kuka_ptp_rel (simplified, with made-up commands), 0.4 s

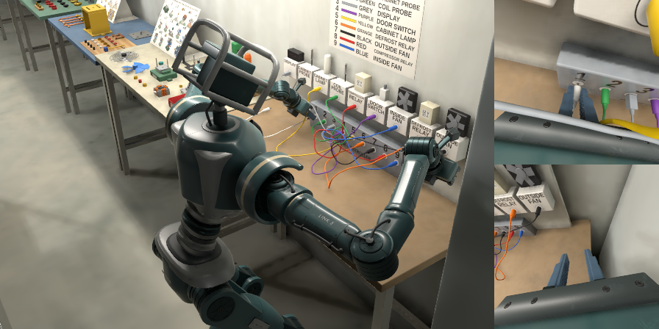R joints 96 88 -75 117 -94 67 19, 475 -381 245, 69 14 -71, 21 -98 0, 30. L joints 100 59 -116 86 -114 35 44, 638 386 69, 70 0 -72, 1 -100 0, 12. Torso joints 328. Base. Camera -545 -1106 1021, 43 73 -53, 85 -53 -4

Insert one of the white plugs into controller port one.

R: PTP_REL {A1 -0.09, A2 -0.34, A3 -0.09, A4 -0.30, A5 -0.13, A6 0.00, A7 0.02}
L: PTP_REL {A1 -1.19, A2 -3.02, A3 0.63, A4 -5.03, A5 3.55, A6 -0.92, A7 -3.28}
L: GRIP(0.4)
SET_base({forward -0.3, left 0.0, turn_left 0.04})
